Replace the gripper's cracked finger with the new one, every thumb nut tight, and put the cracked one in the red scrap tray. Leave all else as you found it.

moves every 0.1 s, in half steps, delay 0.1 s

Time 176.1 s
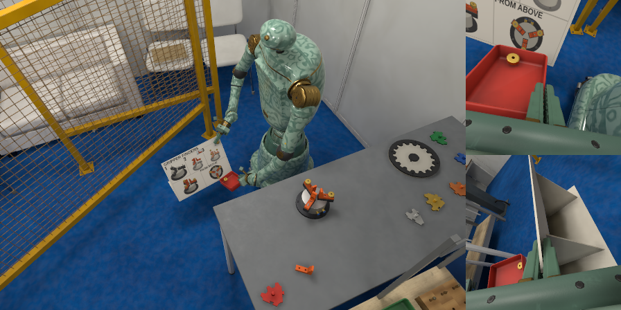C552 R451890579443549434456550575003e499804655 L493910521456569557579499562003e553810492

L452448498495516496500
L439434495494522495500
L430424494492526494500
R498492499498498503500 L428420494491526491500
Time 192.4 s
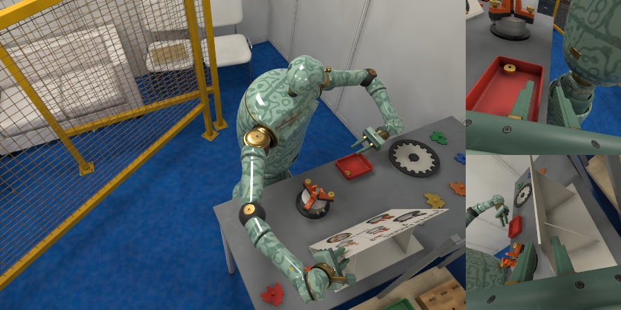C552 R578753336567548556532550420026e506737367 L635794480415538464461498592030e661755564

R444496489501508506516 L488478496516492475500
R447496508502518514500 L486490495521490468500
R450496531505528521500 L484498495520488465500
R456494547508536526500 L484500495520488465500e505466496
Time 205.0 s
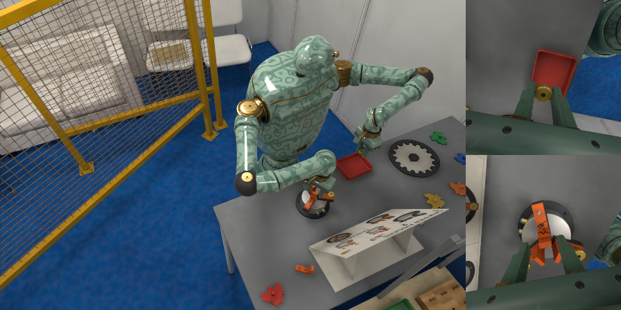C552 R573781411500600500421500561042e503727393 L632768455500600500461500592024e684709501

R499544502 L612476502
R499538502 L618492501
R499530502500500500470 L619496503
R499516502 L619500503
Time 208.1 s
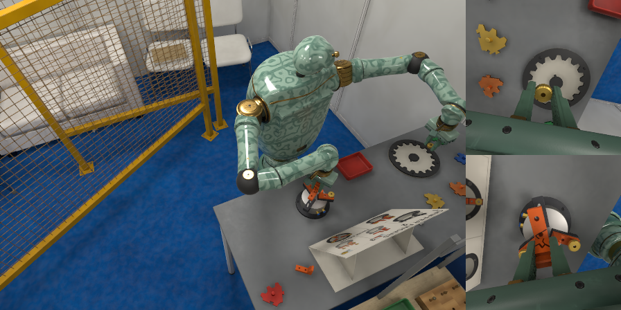C552 R575772413500600500421500561020e505724393 L700764456500600500461500592024e690707526

R574484568500492500500
R579500575500492500500
R581500576501492498500
R581500576501492498500 L499498502
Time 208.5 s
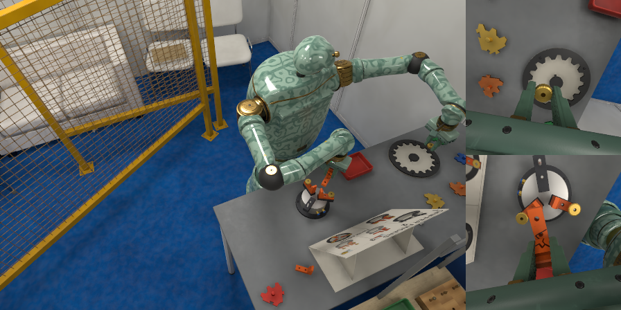C552 R591768427499600500417499556020e524721394 L701764456500600500461500592024e690707526

R581500576501490498500
R582500574498492499500
R582500574500492497500
R582500577500492497500
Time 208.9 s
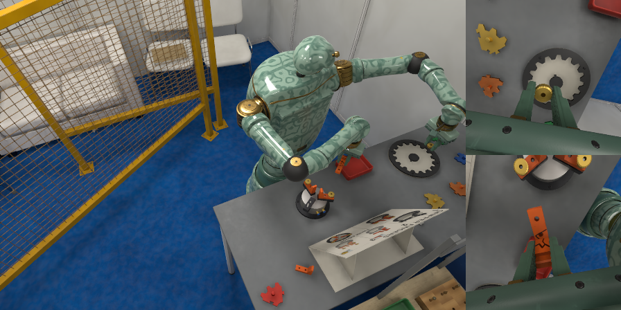C552 R608768443499600500414499551020e545720402 L701764456500600500461500592024e690707526

R581500576501492498500
R582504574501492498500
R580516573500492497500
R570542563500492497500
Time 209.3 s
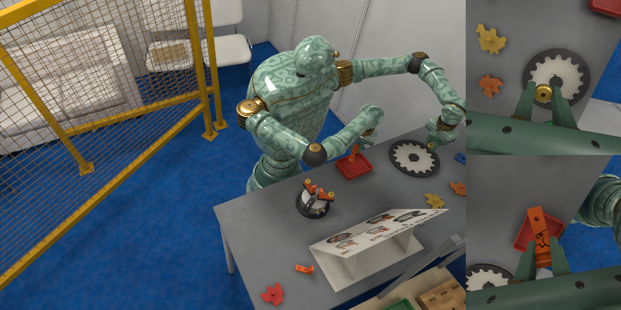C552 R625769458499600500411499546020e563719416 L701764456500600500461500592024e690707526

R557566551500494497500
R536586531
R518590516
R506576505
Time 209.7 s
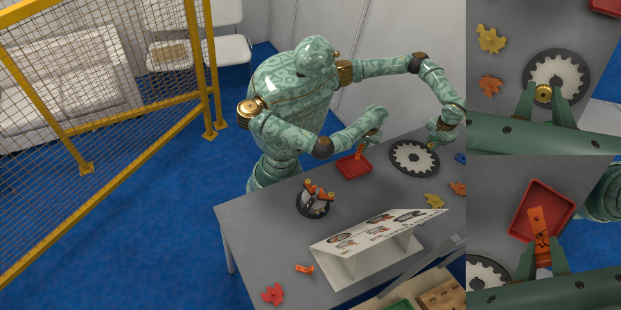C552 R635783468499600500410499543020e573726429 L701764456500600500461500592024e690707526

R502554501501498498500
R500528500
hold
hold
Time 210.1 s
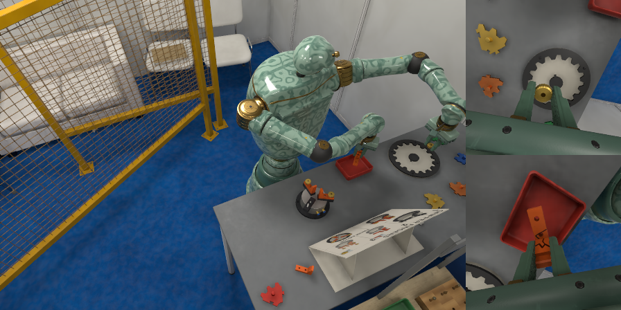C552 R635793468500600500409500542020e574733431 L701764456500600500461500592024e690708526

hold
hold
R495514496
R490530493
R490546493
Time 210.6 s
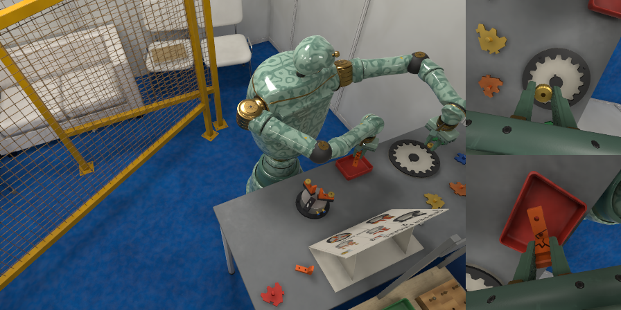C552 R635795468500600500409500542020e573734430 L701764456500600500461500592024e690707526

R494552495e490542503
R497544498e494536505
R497532500e495522504
R497522500
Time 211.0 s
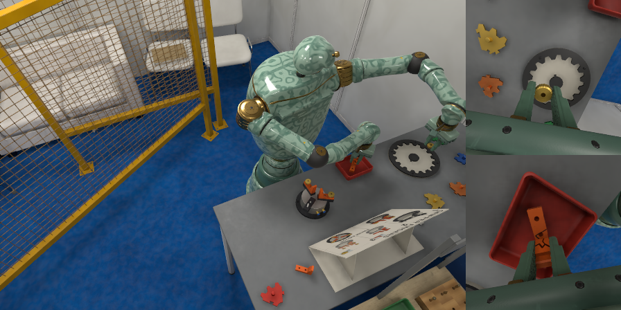C552 R634804467500600500409500542020e571741430 L701764456500600500461500592024e690708526

R499518502
hold
R500502500
hold
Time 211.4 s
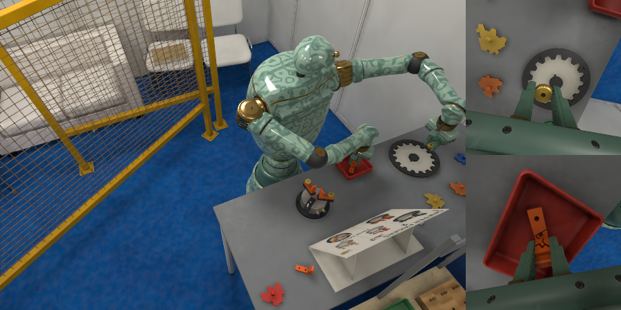C552 R634808467500600500409500542020e571743431 L701764456500600500461500592024e690708526

hold
R499500502500500500522
hold
hold
hold
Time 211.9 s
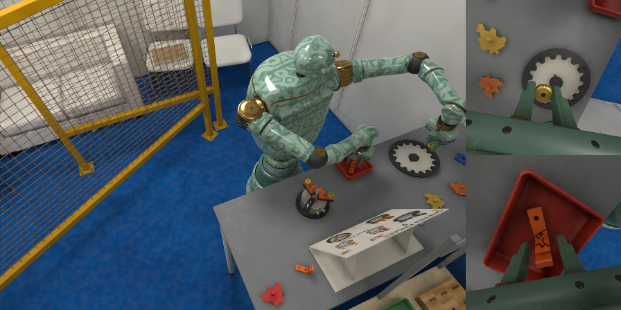C552 R634808467500600500409500542042e571743431 L701764456500600500461500592024e690708526

R500496500
R500478500
R498454499
R497426500
R497404498
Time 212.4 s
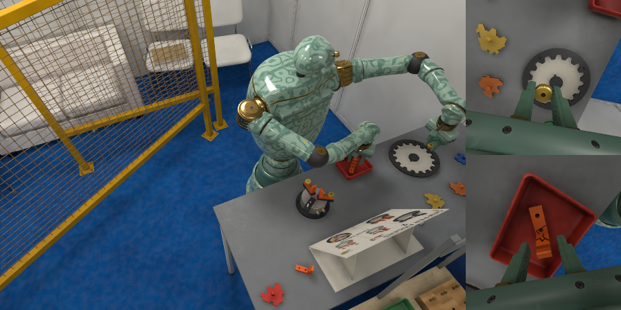C552 R634801467500600500409500542042e571741430 L701764456500600500461500592024e690708526

R489392487501504498500
R477394474503510500500
R462412450504518498500
R448434432507524497500
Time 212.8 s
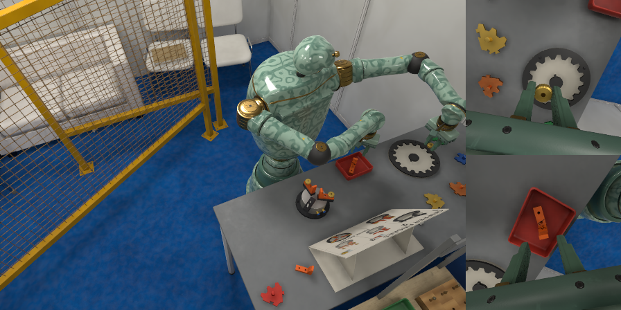C552 R631780463501600501411500546042e570728424 L701764456500600500461500592024e690708526

R436462419508530496500
R431482411508532496500
R431496408508532496500
R429500407508534496500
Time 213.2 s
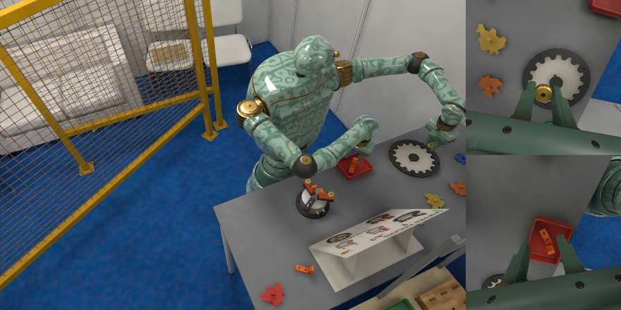C552 R618773446506600506423501564042e555726409 L701764456500600500461500592024e690708526

R429504407506534495500e394530448
R431504408506534495500
R431504408506532495500
R431502408505532494500
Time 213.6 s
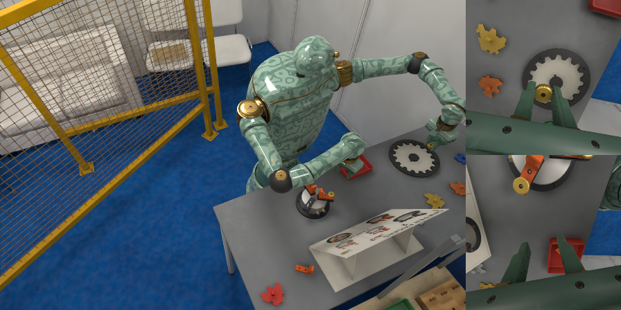C552 R604773427512599509440500580042e533731397 L701764456500600500461500592024e690708526

R429502407505534494500
R431504408506534492500
R432502406504532491500
R432502406503532492500
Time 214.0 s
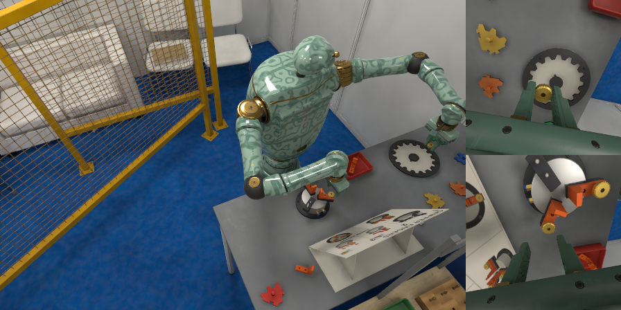C552 R589773407521597509461500592042e511735394 L701764456500600500461500592024e690708526

R433500409503532492500
R432500406501534491500
R432500406501534491500
R432502406500532490500
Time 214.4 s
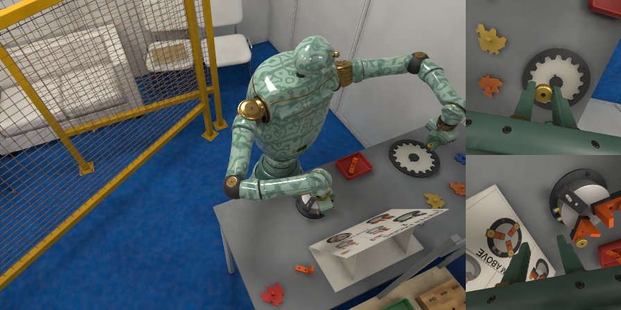C552 R575774388528596505484500599042e492736396 L701764456500600500461500592024e690708526

R432502406500532490500
R433502405499534492500
R433502405499534492500
R436508404499532492500
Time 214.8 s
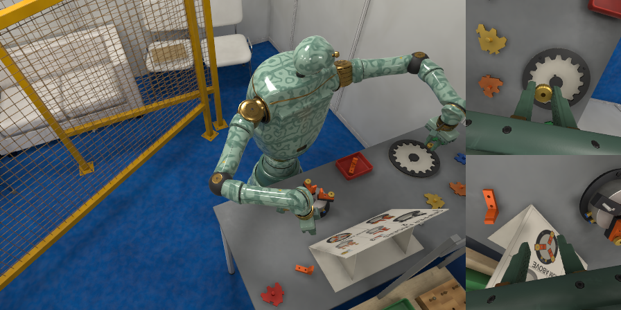C552 R561774368535594498507500600042e479737400 L700764456500600500461500592024e690708526

R446526404497530490500
R463548409497528490500
R488570427497522493500
R509582447497514498500
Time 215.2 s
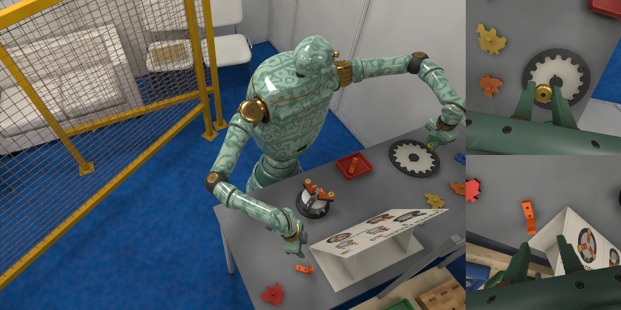C552 R551781349540591489528499596042e475739402 L700764456500600500461500592024e690708526

R520572472498508499500
R519552487
R514526498
R506510502497500500500
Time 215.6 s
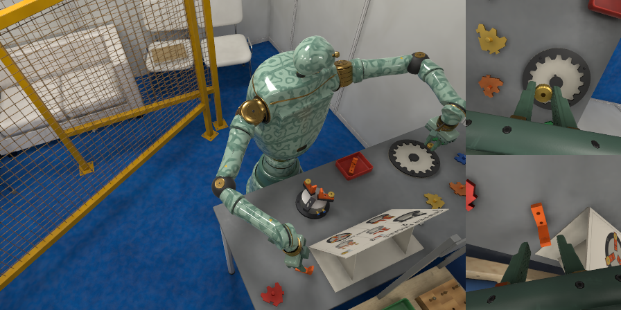C552 R554795343540591487532499595042e480745402 L701764456500600500461500592024e690708526

R502500501
hold
R503500500
R514514495
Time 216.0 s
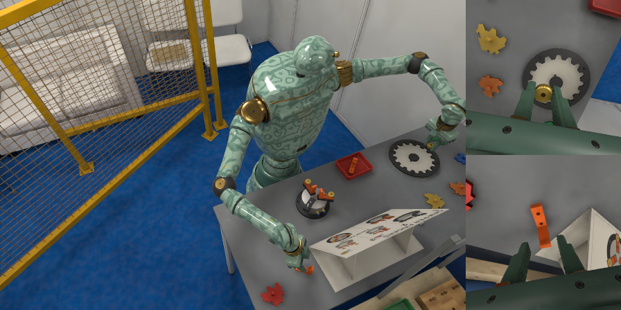C552 R554795343540591486532500595042e481746402 L701764456500600500461500592024e690708526

R523528489
R527542490
R526548492
R519544494
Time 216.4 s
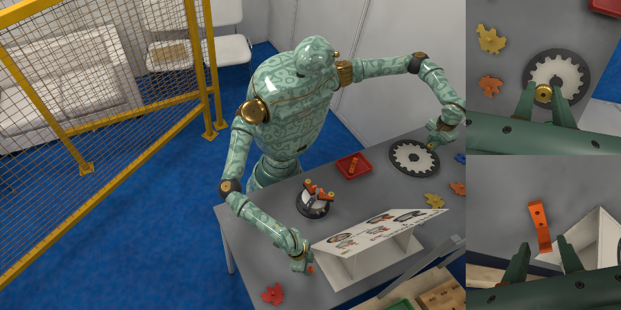C552 R559802341540591487532500595042e486748401 L701764456500600500461500592024e690708526

R514534495
R508518499
hold
hold
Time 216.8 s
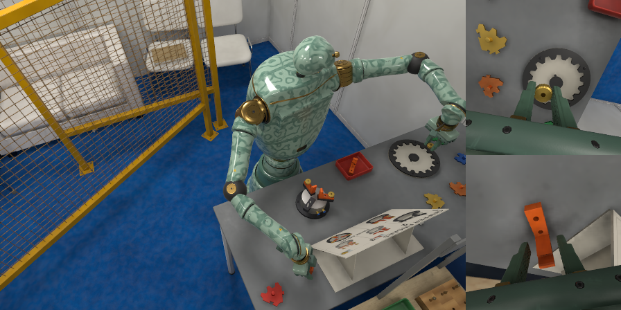C552 R562808340540591486532500595042e491752401 L701764456500600500461500592024e690708526

R499498502500500500470
hold
hold
hold
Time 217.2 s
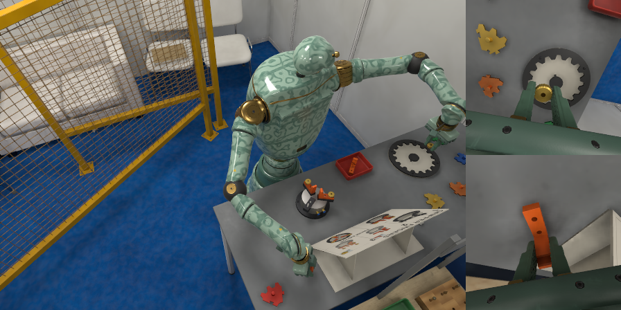C552 R562808340540591486532500595020e491752401 L701764456500600500461500592024e690708526

hold
hold
R490482503
R483460507
R471434509
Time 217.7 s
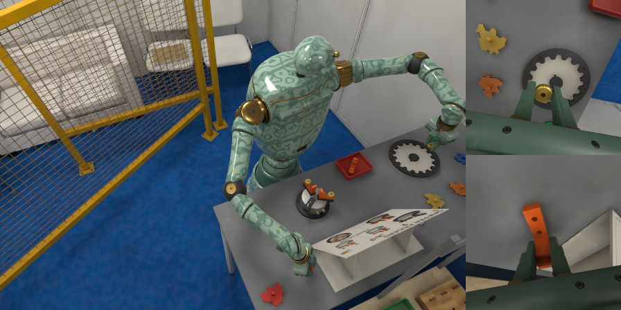C552 R561807341540591486532500595020e490751401 L701764456500600500461500592024e690708526

R463418513500498500500
R460408521500496500500
R462404529503492500500
R473408547503482500500
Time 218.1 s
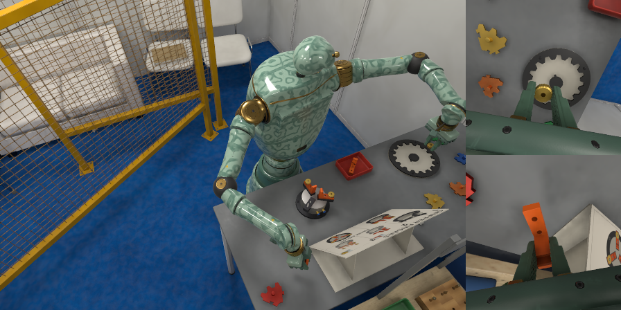C552 R554791343540590486532501595020e480744401 L701764456500600500461500592024e690708526

R489416566502470501500
R509436586500458500500
R524456599502450501500
R536474607502444501500
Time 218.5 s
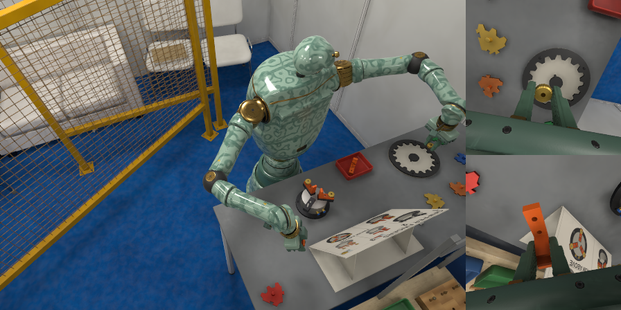C552 R552774355542591494513501599020e473737403 L700764456500600500461500592024e690708526

R540484608503444500500
R542486609501442498500
R542486609501442498500
R542488609500442500500
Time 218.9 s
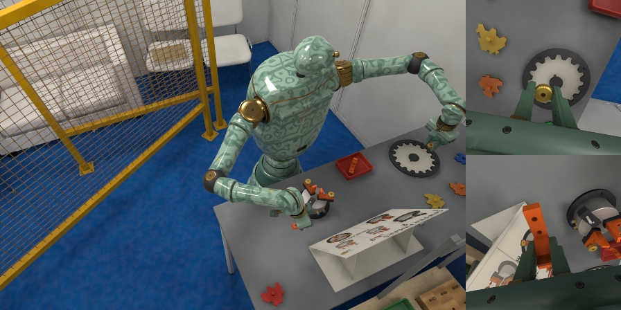C552 R560770377541591510474500597020e474736402 L701764456500600500461500592024e690708526

R541488607502442501500
R541488607502444501500
R538492601503446500500
R530512581501456498500
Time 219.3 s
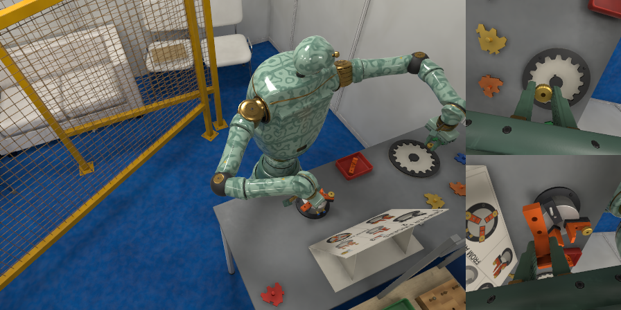C552 R569768399533591526438500578020e482736398 L701764456500600500461500592024e690708526

R520532557500468500500
R510542530500484500500
R503538512
R498524503
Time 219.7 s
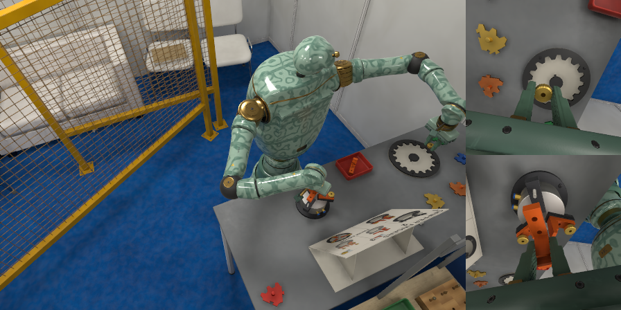C552 R574773412526591533421500562020e489739397 L701764456500600500461500592024e690708526

hold
R499500502500500500500
hold
R500502500
R500512500
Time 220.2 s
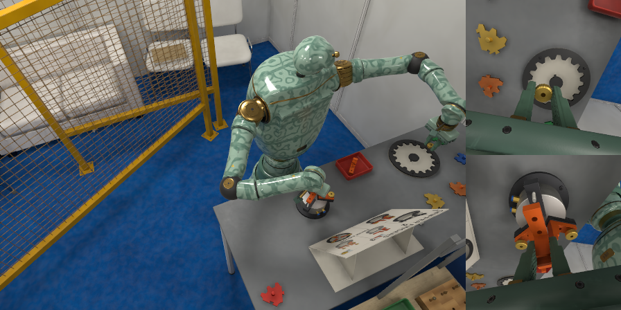C552 R574776412526591533421500561020e488741397 L701764456500600500461500592024e690708526

R499524502500502500500
R499528502
R499526502500502500500
R500516500500502500500
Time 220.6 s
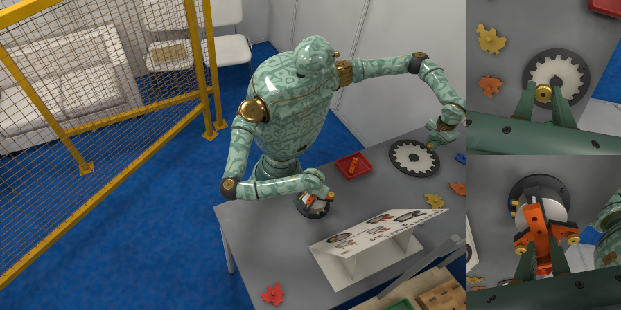C552 R574780412526591533421500562020e488742398 L701764456500600500461500592024e690708526

hold
hold
hold
R499502502
R499504502
